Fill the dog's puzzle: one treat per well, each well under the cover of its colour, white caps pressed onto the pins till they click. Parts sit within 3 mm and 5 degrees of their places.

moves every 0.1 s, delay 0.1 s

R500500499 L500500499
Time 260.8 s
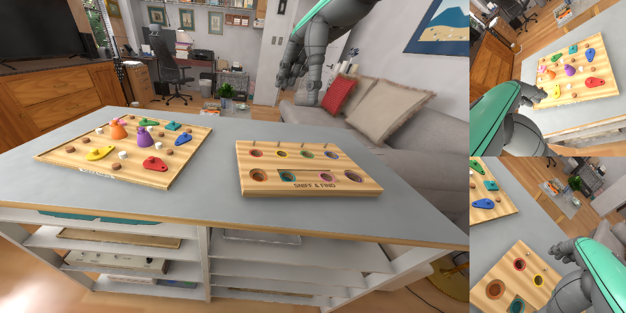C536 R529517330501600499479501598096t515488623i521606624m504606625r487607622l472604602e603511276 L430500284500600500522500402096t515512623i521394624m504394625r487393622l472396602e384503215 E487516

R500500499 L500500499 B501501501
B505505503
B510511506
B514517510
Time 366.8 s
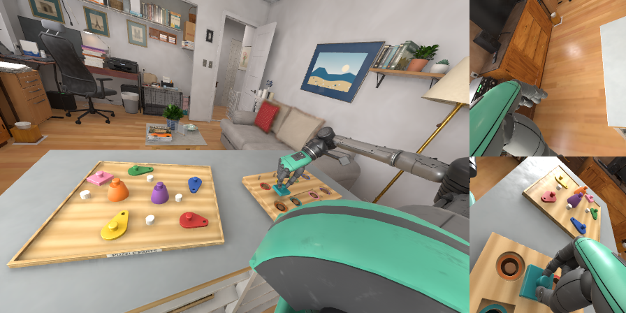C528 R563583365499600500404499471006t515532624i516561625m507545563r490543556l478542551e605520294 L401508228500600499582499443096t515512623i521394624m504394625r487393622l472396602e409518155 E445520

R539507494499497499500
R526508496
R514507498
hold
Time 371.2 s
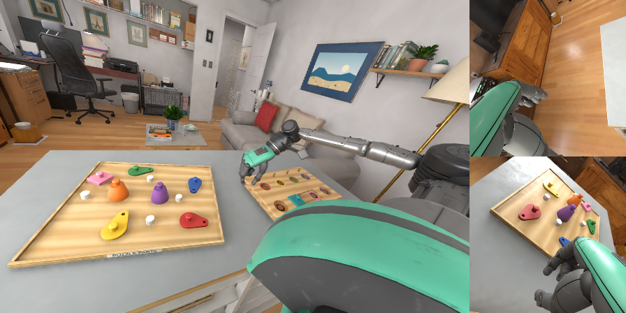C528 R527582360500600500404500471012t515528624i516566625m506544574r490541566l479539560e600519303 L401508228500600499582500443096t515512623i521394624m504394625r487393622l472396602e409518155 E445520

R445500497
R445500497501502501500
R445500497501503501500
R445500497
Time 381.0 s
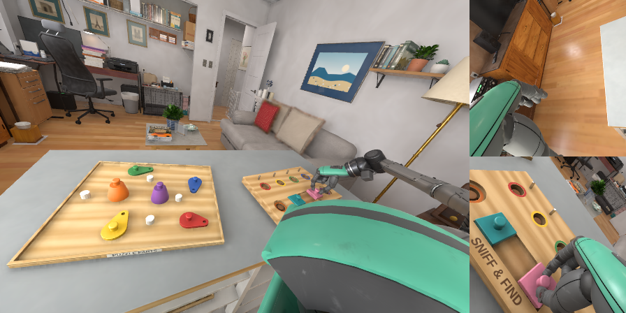C528 R607589377500600500420500560006t515532624i516561625m506545563r490543556l478542551e611529284 L401508228500600499582500443096t515512623i521394624m504394625r487393622l472396602e409518155 E445520

R502504501
R501503501
R501502500
hold
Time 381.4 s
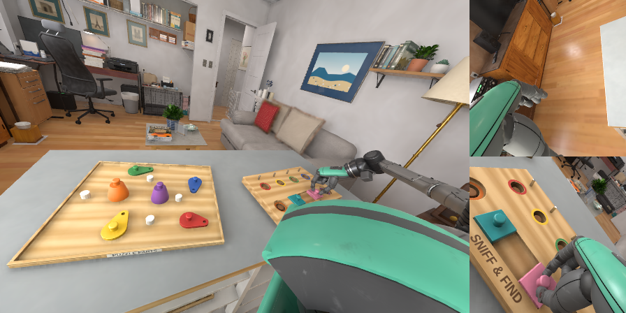C528 R607591378500600500420500560006t515532624i516561625m506545563r490543556l478542551e611530285 L401508228500600499582500443096t515512623i521394624m504394625r487393622l472396602e409518155 E445520

hold
Rt501504499i501496499
Rt501500500i500499500
Rt500499500i500501500
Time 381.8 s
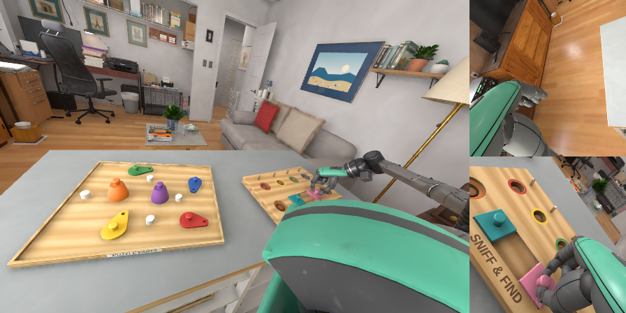C528 R607591378500600500420500560006t515532624i516562625m506545563r490543556l478542551e611530285 L401508228500600499582500443096t515512623i521394624m504394625r487393622l472396602e409518155 E445520

Rt500498500i500501500
Rt500498500i500502500
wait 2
Rt500499500i500501500m500500502r500499502l500499501
R501496500t500498500i499501500m500499506r500498506l501498505
R500487500i499501500m500499504r500499505l500499504
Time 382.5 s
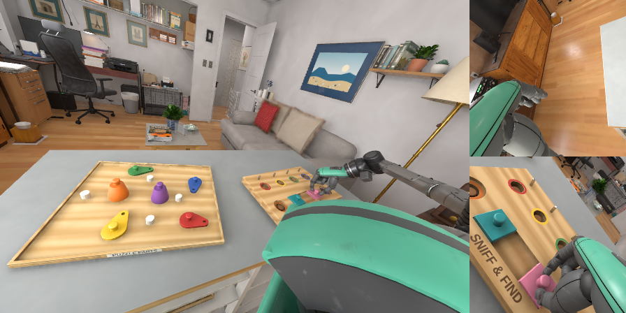C528 R607591378500600500420500560010t515529624i516565625m506545563r490543556l478541551e611530285 L401508228500600499582500443096t515512623i521394624m504394625r487393622l472396602e409518155 E445520

R492480497500498500500m500499507r500499503l500499503
R476478494500494500500i500501500m500501504r500500502l500500502
R460482491500490500500m500501504r500500502e498485497
R450487489500486500500m500500502r500500502l501500502e498487499
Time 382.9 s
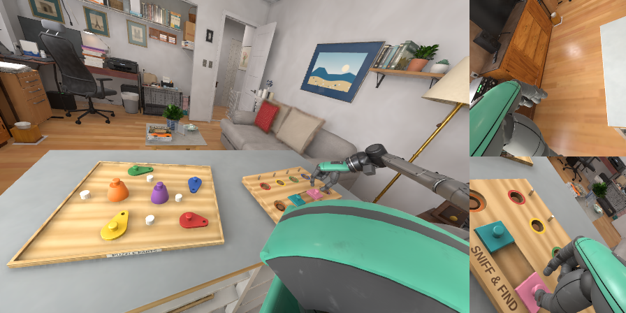C528 R603584377500600500418500557012t515528624i515566626m506544570r490541561l478540556e611527283 L401508228500600499582500443096t515512623i521394624m504394625r487393622l472396602e409518155 E445520

R445490488500483501500m500500502r500500502e497492503
R444493488500482501500r500500502l500500502e497495508
R443495488500482501500m500500502r500500502l500500502e496496512
R443495488500483501500
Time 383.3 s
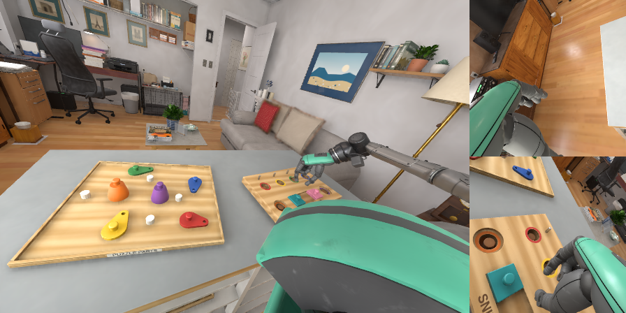C528 R583579373500600500408500540013t515528624i515567626m506544573r490541564l479540557e610523282 L401508228500600499582499443096t515512623i521394624m504394625r487393622l472396602e409518155 E445520

R443496487500484501500m500499501r500499501
R443497487500484500500r500499501
R443497488500484500500
R443498488500485501500
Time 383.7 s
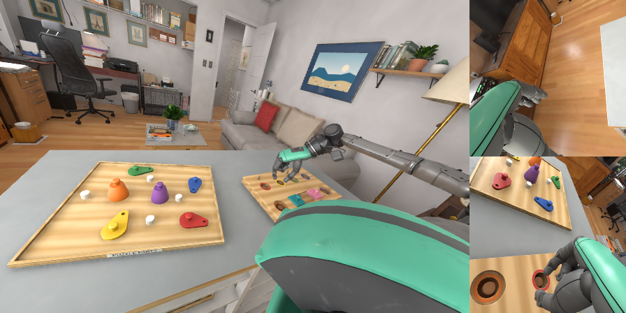C528 R559577368500600500401500517012t515528624i515567626m506544574r490540565l478539559e609522287 L401508228500600499582499443096t515512623i521394624m504394625r487393622l472396602e409518155 E445520

R443498488500486501500
R444498487500487501500
R444498487500487501500
R443499487500488501500
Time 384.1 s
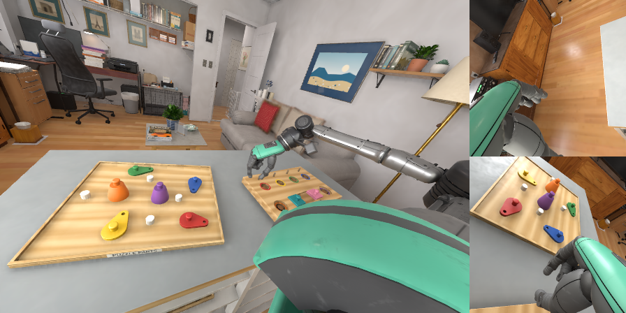C528 R532576362500600500400500493012t515528624i515567626m506543574r490540566l478539559e605523297 L401508228500600499582500443096t515512623i521394624m504394625r487393622l472396602e409518155 E445520

R443499488500488500500
R443500488500488500500
R444500488500489501500
R444500487500490501500
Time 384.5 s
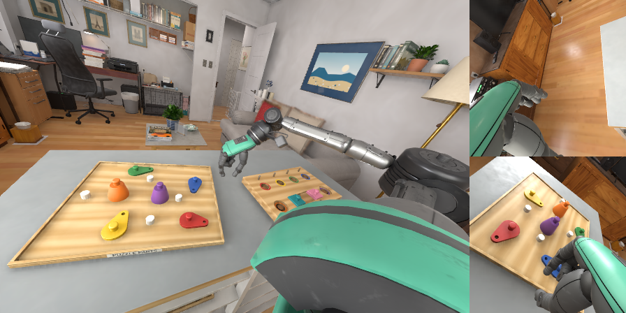C528 R508576357501600500403501475012t515528624i515567626m506543574r490540566l478539559e596527312 L401508228500600499582500443096t515512623i521394624m504394625r487393622l472396602e409518155 E445520

R444499487501490501500
R444500487501490501500
R443501488500491501500
R443501487500491500500
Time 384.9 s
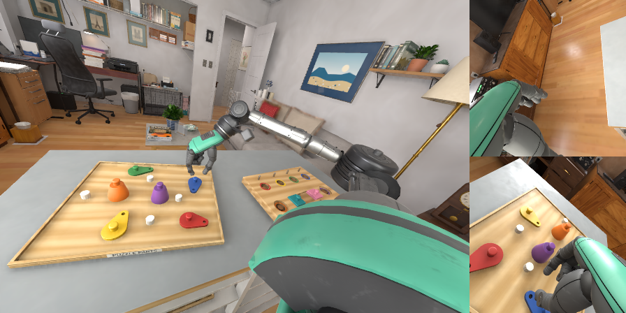C528 R483575352500600500408500461012t515528624i515567626m506543574r490540566l478539559e581536327 L401508228500600499582500443096t515512623i521394624m504394625r487393622l472396602e409518155 E445520

R443501487500491500500
R444501487501491501500
R444503487501492501500
R444503487501492501500e433512507
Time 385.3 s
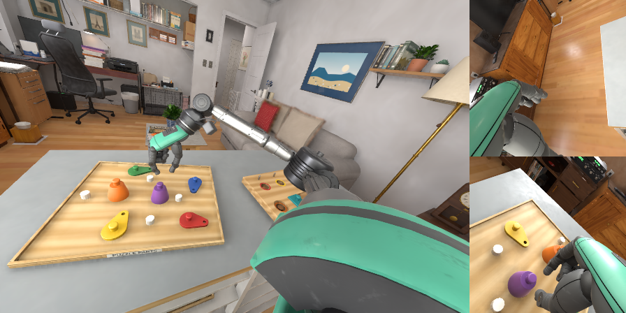C528 R459576346500600499414500449012t515528624i515567626m506543574r490540566l478539559e558547337 L401508228500600499582500443096t515512623i521394624m504394625r487393622l472396602e410518155 E445520

R447504487500493501500e437506502
R453504489501495501500
R465506491501497500500
R477506494
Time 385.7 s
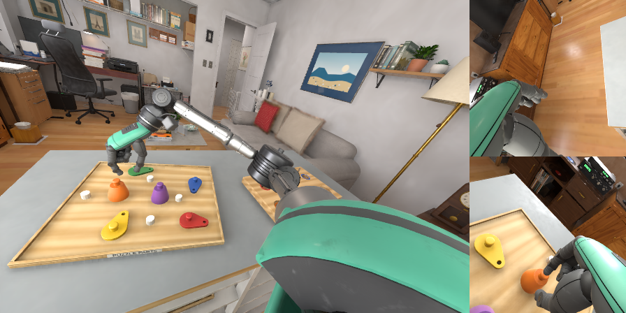C528 R437577342500600499419500441012t515528624i515567626m506543574r490540566l478539559e534550338 L401508228500600499582500443096t515512623i521394624m504394625r487393622l472396602e410518155 E445520

R488505497500499501500
hold
R501501499
hold
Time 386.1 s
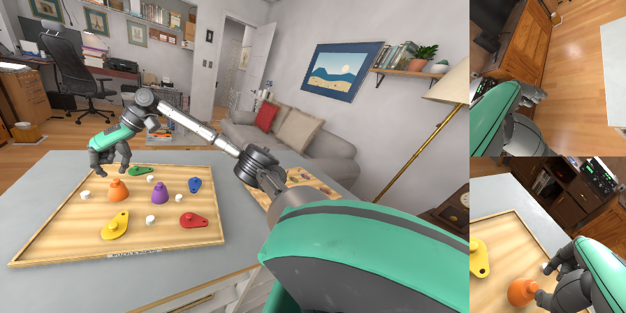C528 R430579340500600499421500439012t515528624i515567626m506543574r490540566l478539559e527551337 L401508228500600499582500443096t515512623i521394624m504394625r487393622l472396602e410518155 E445520

hold
hold
hold
R502500499
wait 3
R502510499
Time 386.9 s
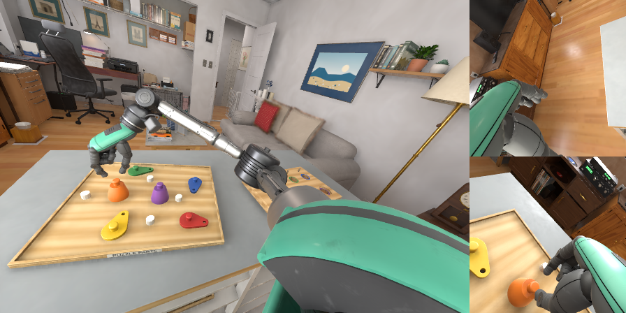C528 R430579340500600500421500439012t515528624i515567626m506543574r490540566l478539559e527551337 L401508228500600499582500443096t515512623i521394624m504394625r487393622l472396602e409518155 E445520

R503519500501500500500
R503521500
R502515500
R501508500
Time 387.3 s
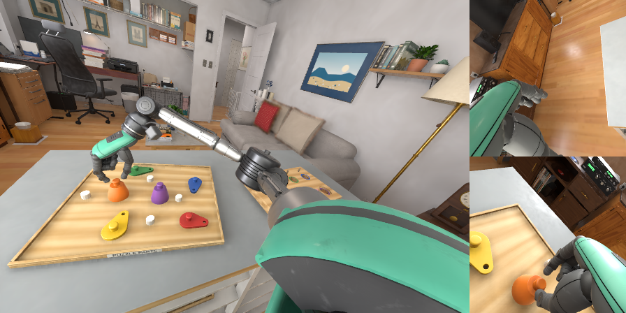C528 R430584340500600500421500439012t515528624i515567626m506543574r490540566l478539559e529553337 L401508228500600499582500443096t515512623i521394624m504394625r487393622l472396602e410518155 E445520

hold
R501500499
hold
Rt500501501i500497500
Rt500503501i500494500
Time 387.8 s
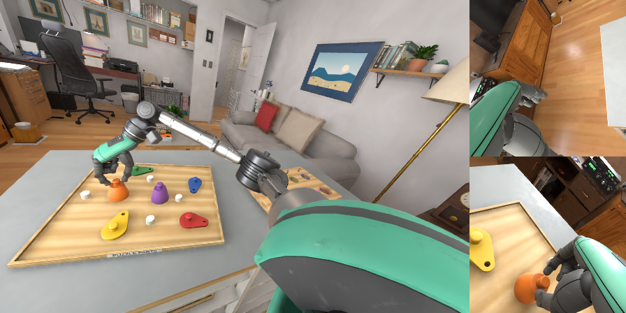C528 R430587340500600500421500439012t515528624i515567626m506543574r490540566l478539559e529554337 L401508228500600499582500443096t515512623i521394624m504394625r487393622l472396602e409518155 E445520

Rt500504500
Rt500505500i500494500
Rt500503500i500498500
Rt501504499i501495498
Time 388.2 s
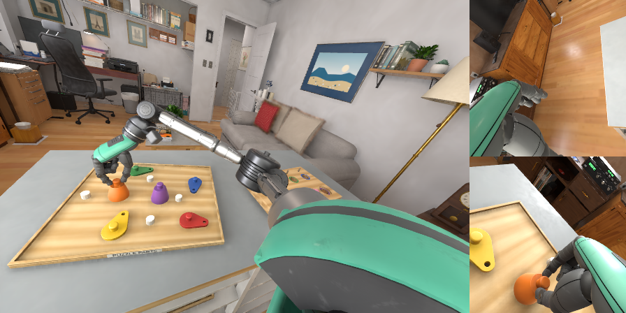C528 R430587340500600500421500439007t515530625i515562626m506543574r490540566l478539559e529554337 L401508228500600499582500443096t515512623i521394624m504394625r487393622l472396602e409518155 E445520

Rt501509497i502491496m500500497r500500497l501500498
Rt501511496i502489496
R501499499t501511497m500500497r500500497l501501497
R502491499m500500497r500500497
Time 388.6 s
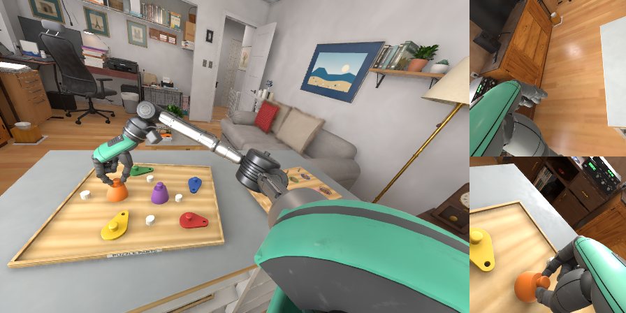C528 R430587340500600500421500439005t515531624i516560625m506543572r490540564l479540557e529554337 L401508228500600499582500443096t515512623i521394624m504394625r487393622l472396602e410518155 E445520

R503481499m500500497l501500498
R511470499m500500497r500500497l500500498
R522464500
R536465502m500500497r500501497l500500498e521487504
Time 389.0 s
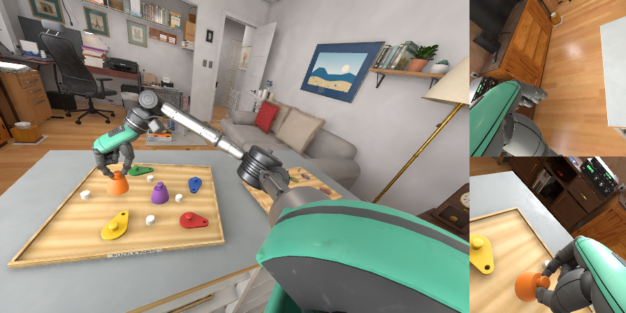C528 R433578341500600501421500439005t515531624i516560625m507544568r490540560l479540555e530552338 L401508228500600499582499443096t515512623i521394624m504394625r487393622l472396602e410518155 E445520

R548471503
R555478504i501491498m500500497r500501498l500501498
R557484504
R558488504m500501498r500501498l500501498
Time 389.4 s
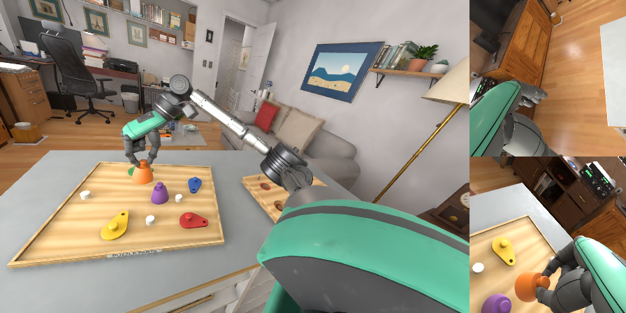C528 R452567342499600501421500439005t515531624i516560625m507544565r490541558l478541553e545547339 L401508228500600499582499443096t515512623i521394624m504394625r487393622l472396602e409518155 E445520

R559490503
R560492504
R560494504t502510497m500501499r500502499
R561496504
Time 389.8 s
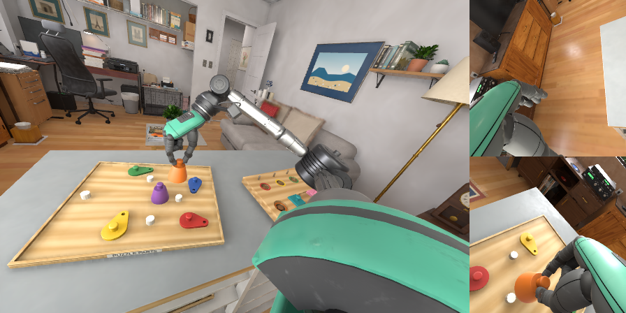C528 R476562344499600501420500439006t515531624i516560626m507545564r490542556l478541551e567542334 L401508228500600499582499443096t515512623i521394624m504394625r487393622l472396602e409518155 E445520

R561498504
R561499504e536483473
R560500504
R560502504
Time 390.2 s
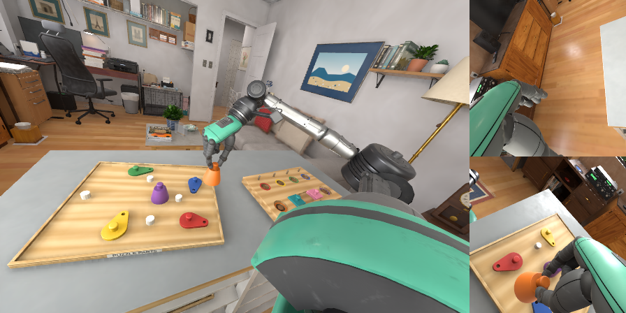C528 R498561346500600501420500439006t515531624i516560626m507546563r490543556l478541551e588532322 L401508228500600499582499443096t515512623i521394624m504394625r487393622l472396602e409518155 E445520

R561504505
R561505505
R560506504
R560508504
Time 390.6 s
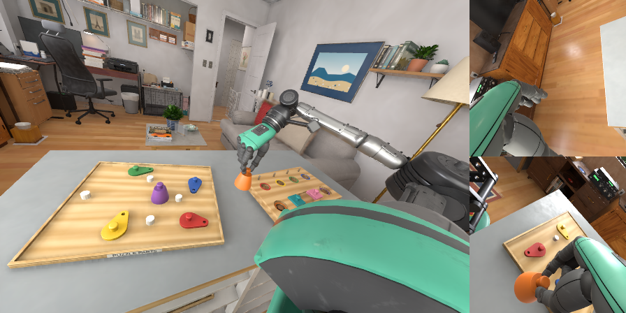C528 R525562348499600500420499439006t515532624i516560626m507546563r490543556l478541551e600526307 L401508228500600499582499443096t515512623i521394624m504394625r487393622l472396602e409518155 E445520

R560511505
R559515505
R556519504
R548523503
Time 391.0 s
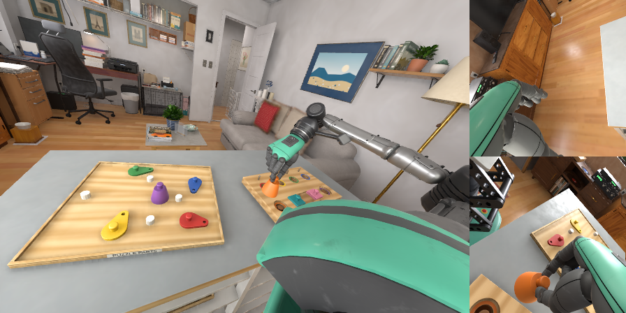C528 R549567350499600500420499439006t515532624i516560626m507546563r490543556l478541551e606525295 L401508228500600499582499443096t515512623i521394624m504394625r487393622l472396602e409518155 E445520

R537525502
R523523502
R511518501
R504511500
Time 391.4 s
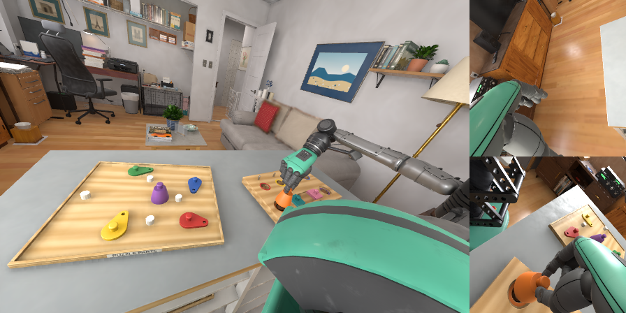C528 R562575351499600500420499439006t515532624i516560626m507546563r490543556l478541551e608526290 L401508228500600499582500443096t515512623i521394624m504394625r487393622l472396602e409518155 E445520

hold
hold
hold
R500502499503500499500
R500504499505500499500
